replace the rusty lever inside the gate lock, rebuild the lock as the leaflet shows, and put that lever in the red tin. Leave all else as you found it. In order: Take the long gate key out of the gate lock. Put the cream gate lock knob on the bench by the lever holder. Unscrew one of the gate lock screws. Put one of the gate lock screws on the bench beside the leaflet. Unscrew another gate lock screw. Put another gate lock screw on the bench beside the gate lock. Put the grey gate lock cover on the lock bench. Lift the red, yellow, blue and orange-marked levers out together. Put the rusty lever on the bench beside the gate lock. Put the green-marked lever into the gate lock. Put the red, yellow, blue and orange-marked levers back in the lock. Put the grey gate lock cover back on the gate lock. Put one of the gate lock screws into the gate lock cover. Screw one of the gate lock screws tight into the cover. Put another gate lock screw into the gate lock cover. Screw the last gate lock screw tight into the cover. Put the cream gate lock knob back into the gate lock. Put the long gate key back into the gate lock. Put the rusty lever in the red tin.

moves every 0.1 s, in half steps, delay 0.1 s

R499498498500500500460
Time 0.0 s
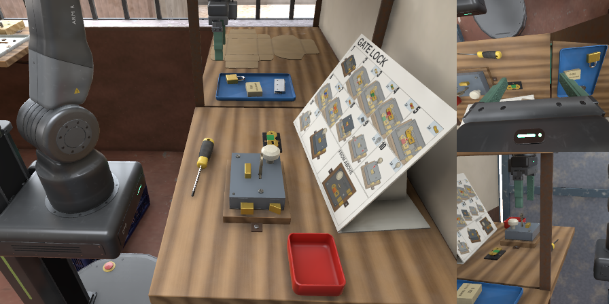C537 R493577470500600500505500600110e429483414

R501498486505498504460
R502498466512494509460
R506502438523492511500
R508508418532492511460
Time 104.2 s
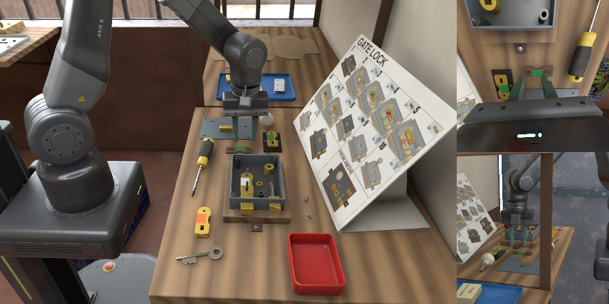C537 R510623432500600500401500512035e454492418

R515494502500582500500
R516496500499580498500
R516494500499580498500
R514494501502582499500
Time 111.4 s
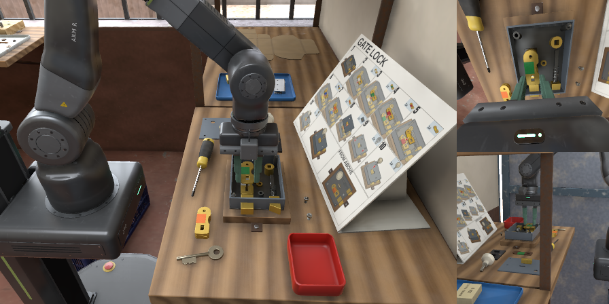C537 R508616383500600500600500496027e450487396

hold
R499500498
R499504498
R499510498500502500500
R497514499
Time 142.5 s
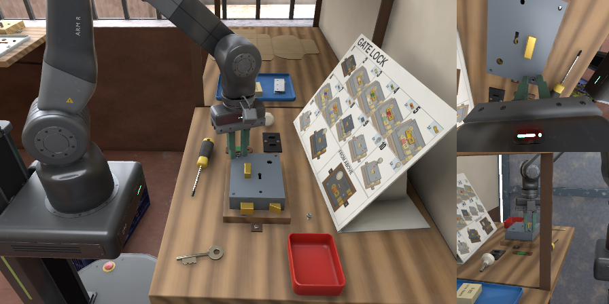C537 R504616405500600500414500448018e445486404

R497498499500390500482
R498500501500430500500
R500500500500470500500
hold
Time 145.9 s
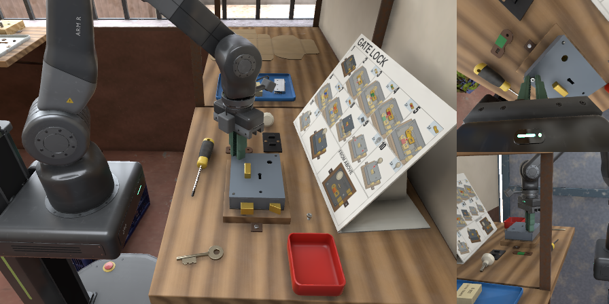C537 R504616405500600500556500417009e446486404

R500498500500508500500
R497500499
hold
hold
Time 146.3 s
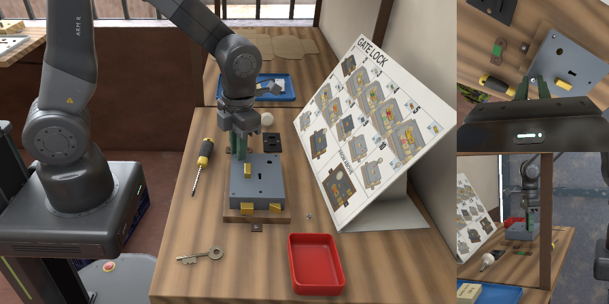C537 R504616405500600500550500413018e446486404

hold
hold
R499500498500452500500
R499498498500402500500
R500498500500384500500
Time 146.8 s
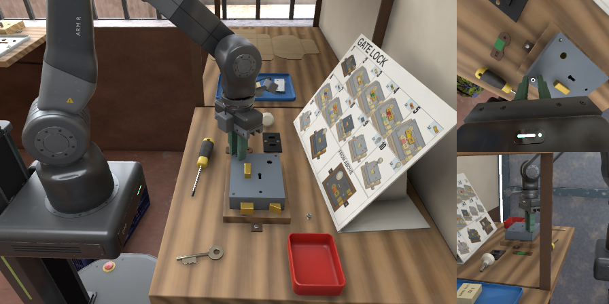C537 R504616405500600500578500437018e446486404

R500500500500382500500
R499500498500382500500
R499498498500384500500
R497498499500384500500
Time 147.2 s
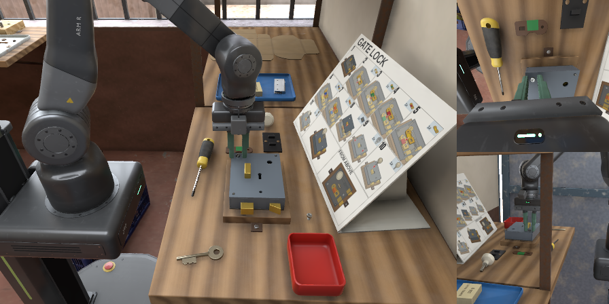C537 R504616405500600500598500521018e446486404

R498500501500382500500
R500500500500382500500
R499500498500384500500
R499498498500384500500
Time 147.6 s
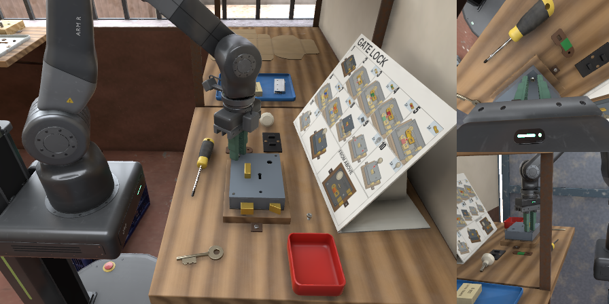C537 R504617405500600500544500590018e446486404

R499498498500384500500
R498500501500382500500
R498500501500382500500
R499498498500384500500
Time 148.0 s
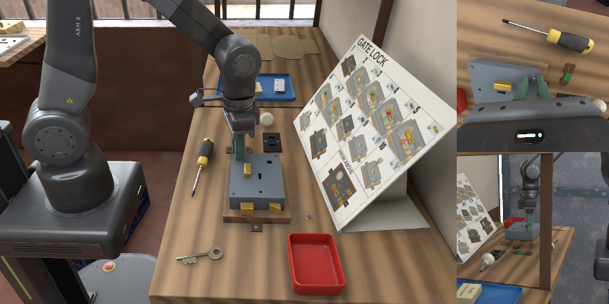C537 R504616405500600500458500591018e446486404

R499498498500384500500
R498500501500382500500
R498500501500382500500
R499500498499384498500
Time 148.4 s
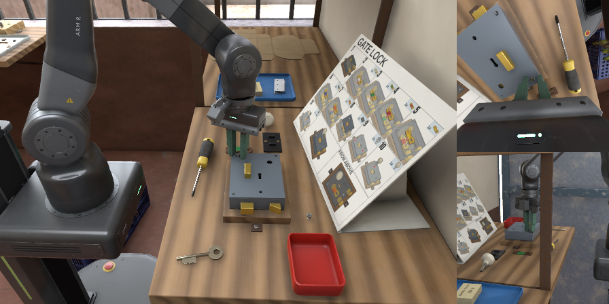C537 R504616405500600500403500523018e446486404

R499500498499384498500
R499498498500382500500
R500498500500382500500
R500500500500384500500
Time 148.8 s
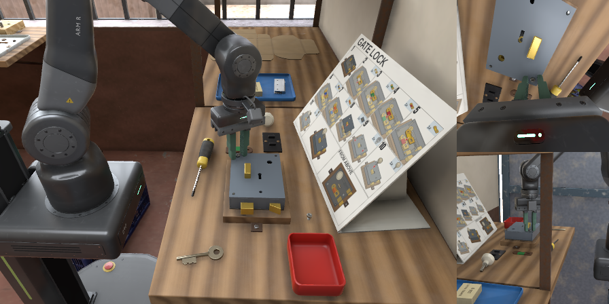C537 R504616405500600500421500439018e446486404

R497500499500392500482
R497498499500428500500
R497498499500470500500
R500500500500492500500
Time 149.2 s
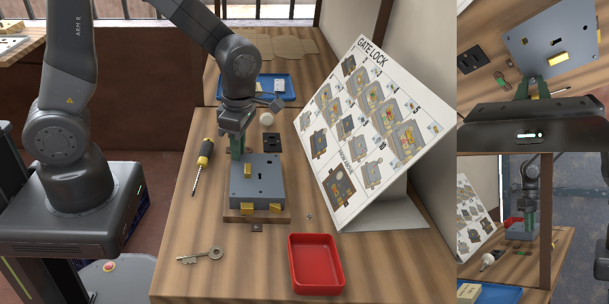C537 R504616405500600500465500406017e446486404

hold
hold
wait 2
R499500498499550498500
R499500498499600498500
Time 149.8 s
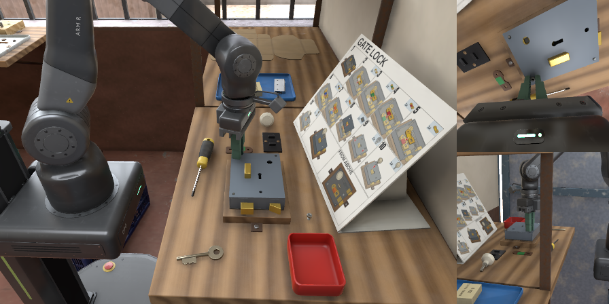C537 R504616405500600500451500413009e446486404

R499500498500616500500
R499500498502616499500
R499500498500616500500
R499500498500618500500
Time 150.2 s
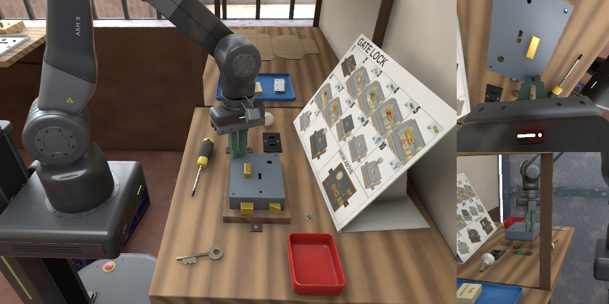C537 R504616405500600500402500482009e446486404

R499500498500618500500
R499500498500616500500
R499500498500616500500
R499500498500618500500
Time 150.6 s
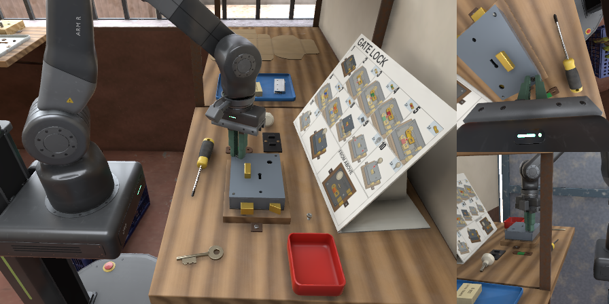C537 R504616405500600500425500566009e446486404

R497500499500618500500
R497500499500618500500
R497500499502618499500
R497500499502616499500
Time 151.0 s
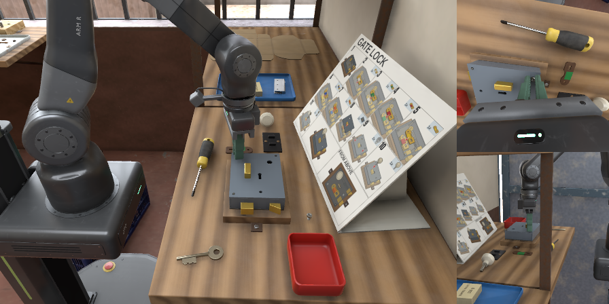C537 R504616405501600500505500600009e446486404

R497500499501616502500
R497500499501618502500
R497500499500618500500
R497500499500616500500
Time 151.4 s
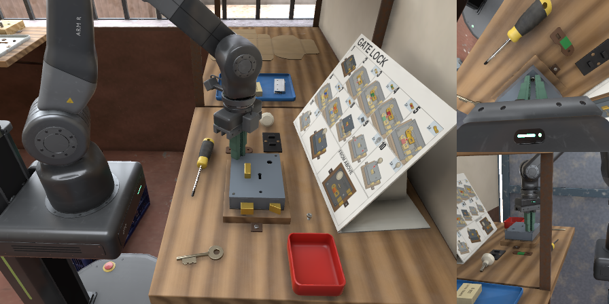C537 R504616405500600500581500559009e446486404

R498500501502616499500
R498500501502618499500
R498500501500618500500
R498500501500618500500
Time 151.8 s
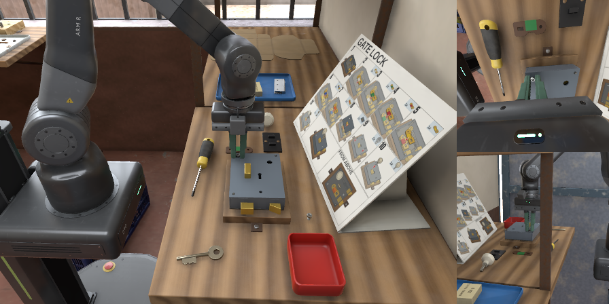C537 R504616405500600500596500474009e446486404

R498500501500618500500
R500500500502610499510
R500500500502570499509
R500500500500530500500
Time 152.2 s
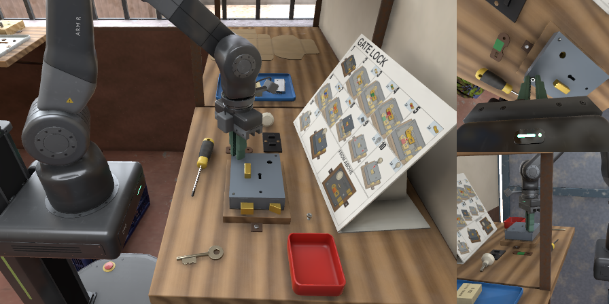C537 R504617405500600500553500415009e446486404

hold
hold
hold
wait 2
R497500499500450500500
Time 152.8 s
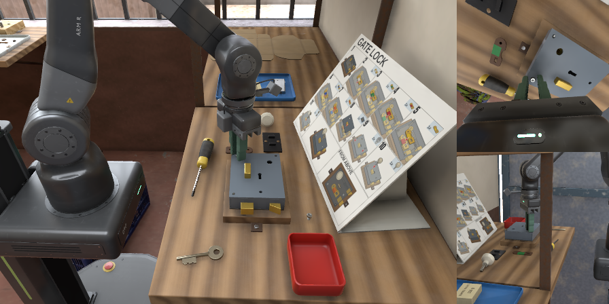C537 R504617405500600500550500413018e446486404

R497500499500400500500
R499498498500386500500
R499498498500384500500
R500500500500382500500
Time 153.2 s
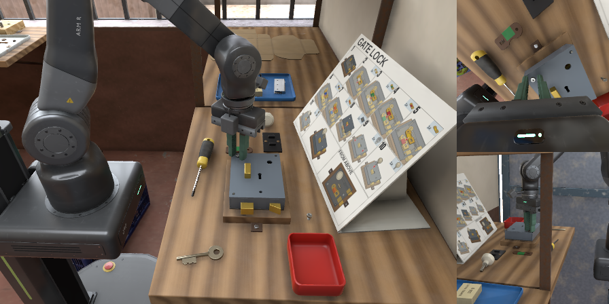C537 R504617405500600500594500466018e446486404

R498500501500382500500
R498498501500384500500
R499498498500384500500
R499500498500382500500
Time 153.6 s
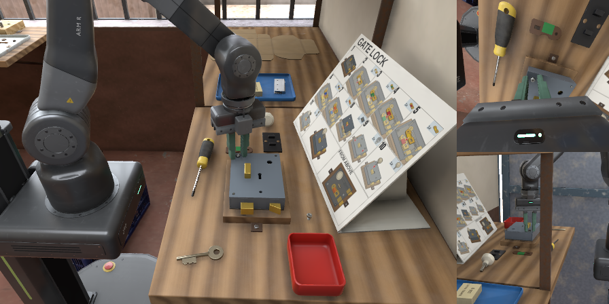C537 R504617405500600500585500552018e446486404

R499500498500382500500
R497500499500384500500
R498498501500384500500
R500498500500382500500
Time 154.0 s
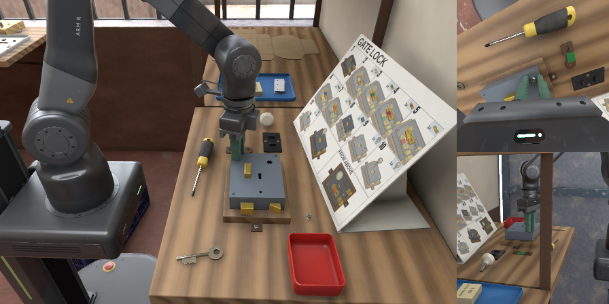C537 R504617405500600500513500599018e446486404

R499500498500382500500
R499500498500384500500
R500500500500384500500
R498500501499384498500
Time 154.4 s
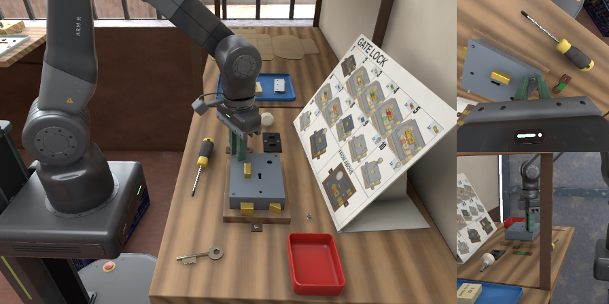C537 R504617405500600500430500572018e446486404

R497498499499382498500
R499498498500382500500
R499500498500384500500
R500500500500384500500
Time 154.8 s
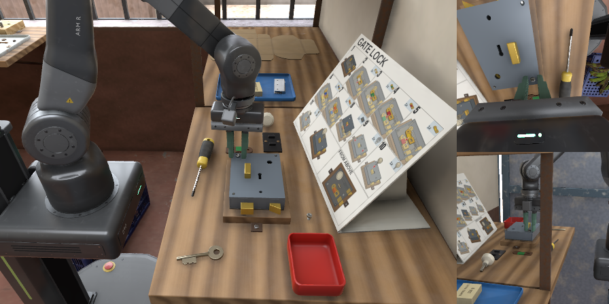C537 R504617405500600500400500490018e446486404

R498498501500382500500
R497498499500382500500
R499500498499390498482
R499500498499430498500
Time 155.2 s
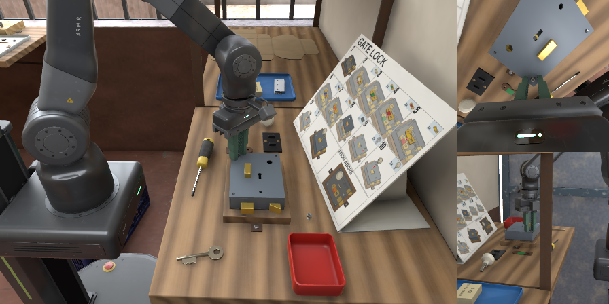C537 R504617405500600500445500417018e446486404

R498500501500472500500
R500498500500492500500
hold
hold
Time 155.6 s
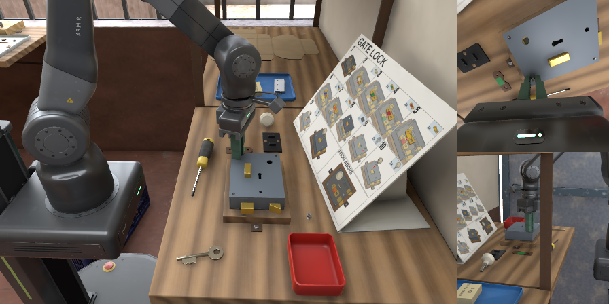C537 R504617405500600500465500406009e446486404

hold
hold
R499498498500550500500
R499498498502600499500
R499498498502616499500
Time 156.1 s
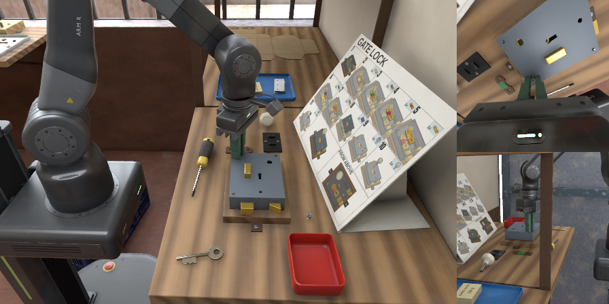C537 R504617405500600500433500425009e446486404

R499498498500616500500
R499498498500616500500
R499498498500616500500
R499498498500618500500
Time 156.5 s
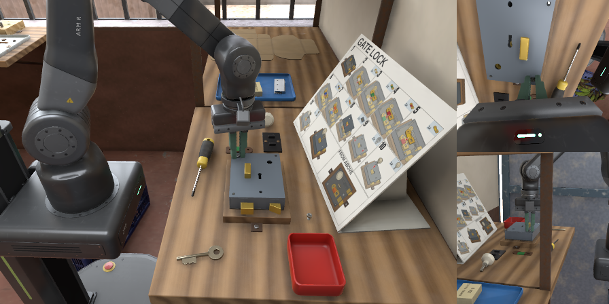C537 R504617405501600500400501505009e446486404

R499498498500618500500
R497498499500618500500
R497498499501616502500
R497498499501616502500
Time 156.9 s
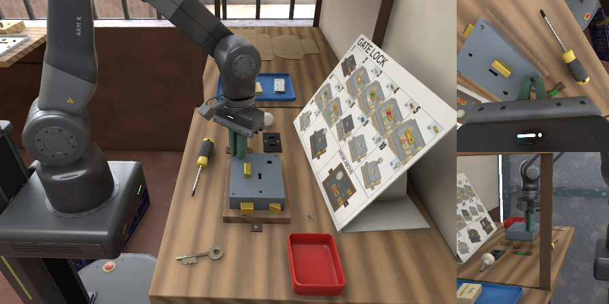C537 R504617405500600500441500581009e446486404

R497498499500618500500
R497498499500618500500
R497498499500618500500
R497498499502618499500
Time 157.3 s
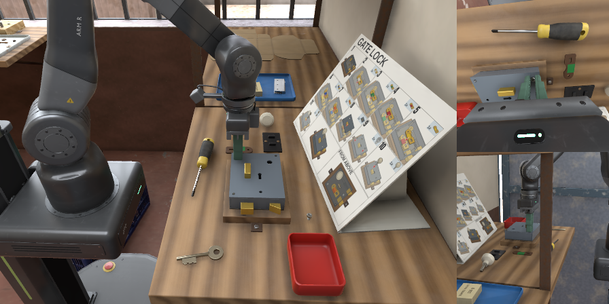C537 R504617405500600500527500596009e446486404

R497498499502616499500
R497498499500616500500
R497498499500618500500
R497498499500618500500
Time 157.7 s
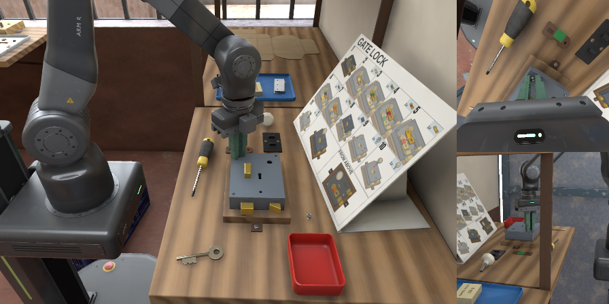C537 R504617405500600500592500539009e446486404

R497498499502616499500
R497498499502616499500
R497498499500618500500
R498498501501618502500
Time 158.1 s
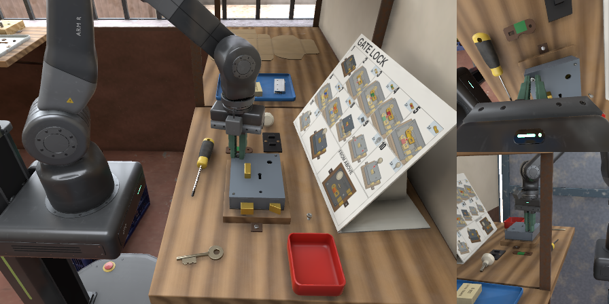C537 R504617405501600500588499453009e446486404

R498498501501610502510
R500498500500572500509
R499498498500530500500
hold
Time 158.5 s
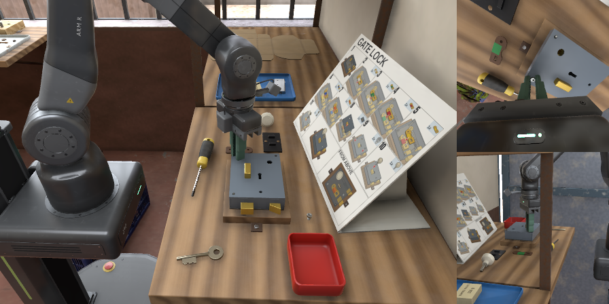C537 R504617405500600500550500413019e446486404

hold
R498500501
hold
hold
